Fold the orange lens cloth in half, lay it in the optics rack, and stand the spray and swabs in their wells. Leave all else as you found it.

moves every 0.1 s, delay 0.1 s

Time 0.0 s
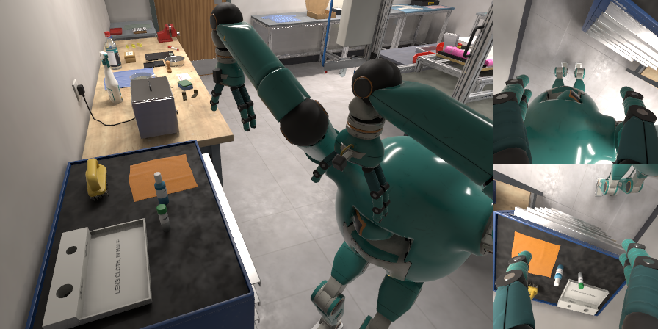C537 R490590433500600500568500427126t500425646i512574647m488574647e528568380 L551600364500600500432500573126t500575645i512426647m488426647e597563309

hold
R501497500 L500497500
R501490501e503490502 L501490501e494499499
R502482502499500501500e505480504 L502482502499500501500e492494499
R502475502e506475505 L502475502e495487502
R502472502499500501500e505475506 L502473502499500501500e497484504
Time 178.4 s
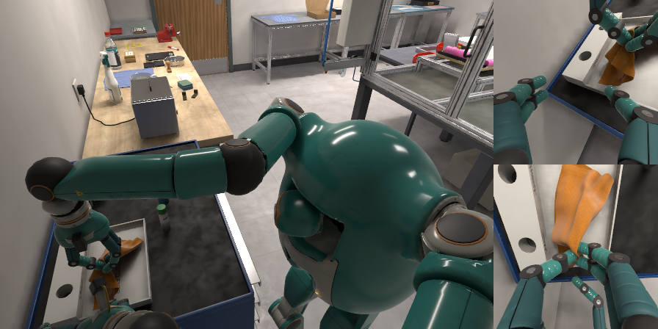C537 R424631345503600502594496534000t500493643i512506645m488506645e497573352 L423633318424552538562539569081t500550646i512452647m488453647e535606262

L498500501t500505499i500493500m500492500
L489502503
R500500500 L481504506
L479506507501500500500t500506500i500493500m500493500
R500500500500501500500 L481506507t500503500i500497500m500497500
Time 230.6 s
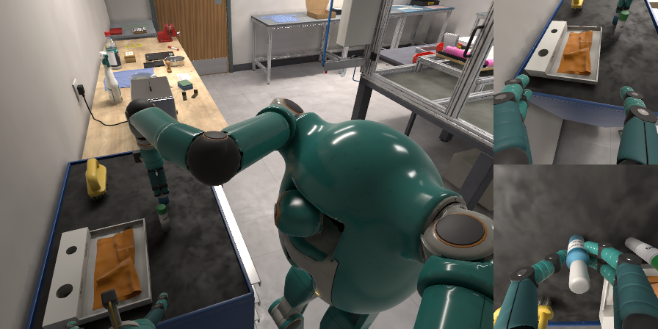C537 R437637414501600500533500406021t500482644i512519646m488520646e486573357 L444626316458561568588511545126t500575645i512426646m488426647e540607259

R500497500
R500495500
R499493500
R499492500
R499492500500500501500
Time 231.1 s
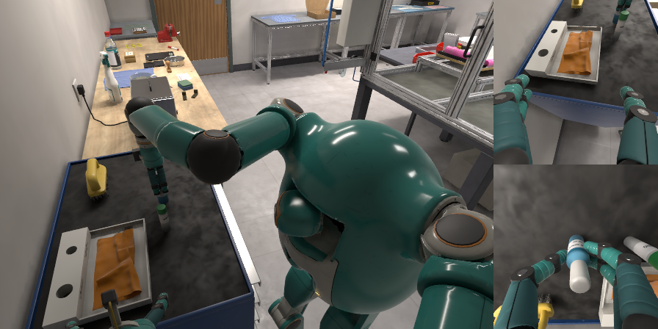C537 R437635414501600500533500406020t500482644i512519646m488520646e486572357 L444626316458561568588511545126t500575645i512426646m488426647e540607259

R499492500
R500491500
R499490499
R498490499
R498490499
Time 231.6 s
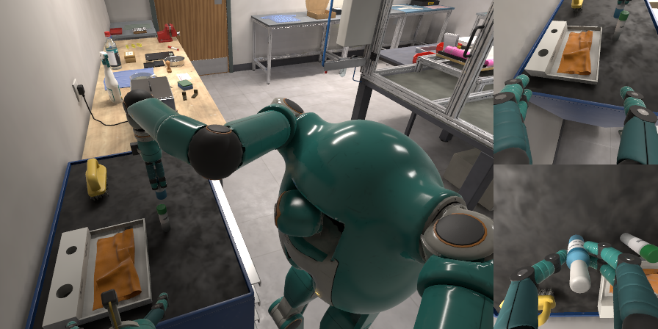C537 R437630414500600500533500406020t500482644i512519646m488520646e487569358 L444626316458561568588511545126t500575645i512426646m488426647e540607259

R497490497
R496490495
R492489492
R488488489
R484488485
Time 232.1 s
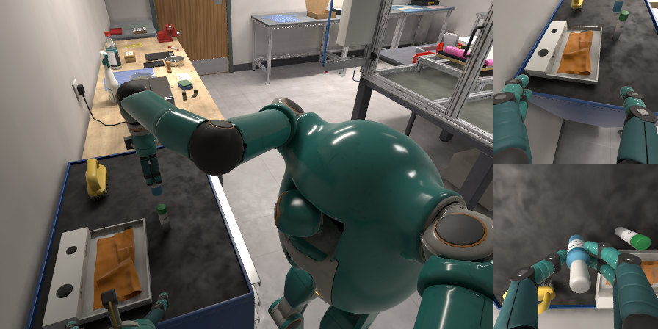C537 R434625411500600500533500406020t500482644i512519646m488520646e487567358 L444626316458561568588511545126t500575645i512426646m488426647e540607259

R482490483e499496502
R482493482e498497502
R482494481 Le500495499
R482496479
R484498477
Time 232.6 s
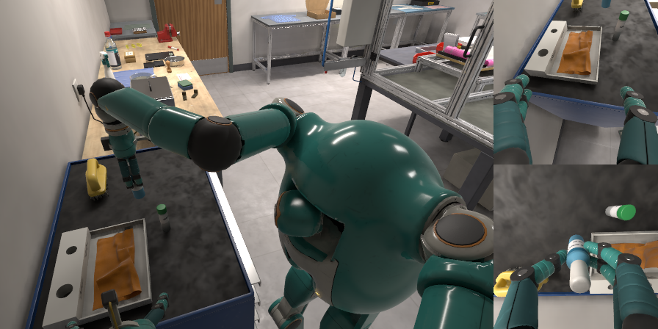C537 R425620402500600501534501406020t500482644i512519646m488520646e486566359 L444627316458561568588511545126t500575645i512426646m488426647e540606258

R485500474
R486499469
R488499466
R489500465
R490500463
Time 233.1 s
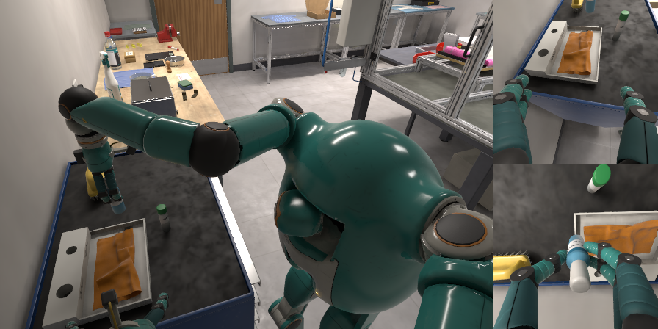C537 R417619387500600501534501406020t500482644i512519646m488520646e486569358 L444626316458561568588511545126t500575645i512426646m488426647e540606258

R490500462
R491500463
R491500464
R491500466
R491501468
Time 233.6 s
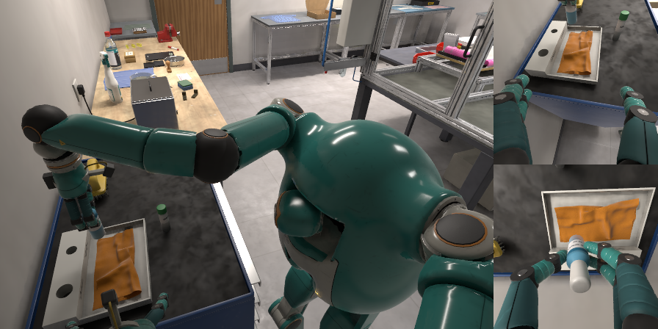C537 R411619366500600501533501406020t500482644i512519646m488520646e485572358 L444626316458561568588511545126t500575645i512426646m488426647e540606258

R491502469
R490503468
R491504469
R492504472
R494505477
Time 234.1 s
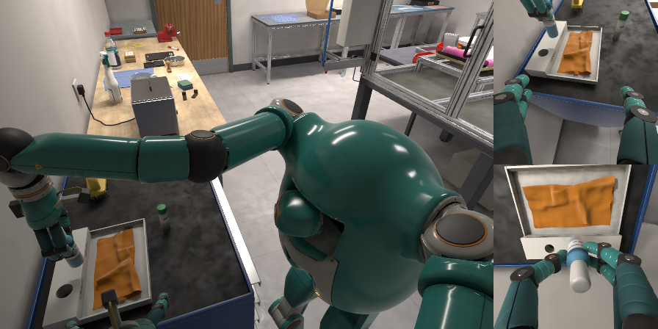C537 R406621349500600501533501406020t500482644i512519646m488520646e479574361 L444626316458561568588511545126t500575645i512426646m488426647e540606258

R495505482
R496505487
R497504492
R498504495
R499504496
